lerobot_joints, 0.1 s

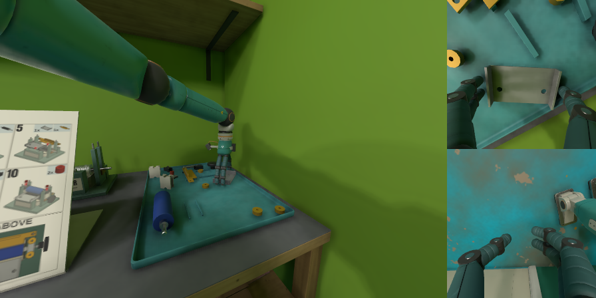R joints -1 34 -76 53 -31 -18 37, -83 -336 347, 0 0 -100, 34 94 0, 33, tips 0 -26 146, 12 24 147, -12 24 147. L joints 84 64 -81 45 -79 75 27, 587 487 823, 0 0 -100, 87 49 0, 124, tips 0 71 145, 12 -70 147, -12 -70 147. Torso joints 449. Base. Head 46 11. Camera 170 67 1047, 68 70 -19, 72 -70 0
{"right_j1.pos": -1.3, "right_j2.pos": 33.9, "right_j3.pos": -75.6, "right_j4.pos": 52.8, "right_j5.pos": -30.6, "right_j6.pos": -18.4, "right_j7.pos": 36.9, "right_grip.pos": 26, "right_thumb_x.pos": 0.0, "right_thumb_y.pos": -25.5, "right_thumb_z.pos": 145.6, "right_index_x.pos": 11.5, "right_index_y.pos": 24.3, "right_index_z.pos": 146.6, "right_middle_x.pos": -11.5, "right_middle_y.pos": 24.3, "right_middle_z.pos": 146.6, "left_j1.pos": 84.1, "left_j2.pos": 63.9, "left_j3.pos": -80.7, "left_j4.pos": 45.0, "left_j5.pos": -78.8, "left_j6.pos": 75.1, "left_j7.pos": 27.5, "left_grip.pos": 98, "left_thumb_x.pos": 0.0, "left_thumb_y.pos": 70.9, "left_thumb_z.pos": 145.3, "left_index_x.pos": 11.5, "left_index_y.pos": -70.0, "left_index_z.pos": 146.6, "left_middle_x.pos": -11.5, "left_middle_y.pos": -70.0, "left_middle_z.pos": 146.6, "t1.pos": 449.2, "forward.pos": 0.0, "left.pos": 0.0, "turn_left.pos": 0.0, "pan.pos": 45.9, "tilt.pos": 11.0}

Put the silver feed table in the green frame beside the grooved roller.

{"right_j1.pos": -1.3, "right_j2.pos": 33.9, "right_j3.pos": -75.6, "right_j4.pos": 52.8, "right_j5.pos": -30.7, "right_j6.pos": -18.4, "right_j7.pos": 36.9, "right_grip.pos": 26, "right_thumb_x.pos": 0.0, "right_thumb_y.pos": -25.8, "right_thumb_z.pos": 145.7, "right_index_x.pos": 11.5, "right_index_y.pos": 24.5, "right_index_z.pos": 147.1, "right_middle_x.pos": -11.5, "right_middle_y.pos": 24.5, "right_middle_z.pos": 147.1, "left_j1.pos": 84.1, "left_j2.pos": 64.0, "left_j3.pos": -80.7, "left_j4.pos": 45.3, "left_j5.pos": -78.9, "left_j6.pos": 75.0, "left_j7.pos": 27.6, "left_grip.pos": 89, "left_thumb_x.pos": 0.0, "left_thumb_y.pos": 65.6, "left_thumb_z.pos": 145.4, "left_index_x.pos": 11.5, "left_index_y.pos": -63.6, "left_index_z.pos": 146.7, "left_middle_x.pos": -11.5, "left_middle_y.pos": -63.6, "left_middle_z.pos": 146.7, "t1.pos": 449.3, "forward.pos": -0.1, "left.pos": 0.0, "turn_left.pos": 0.0, "pan.pos": 45.9, "tilt.pos": 10.9}
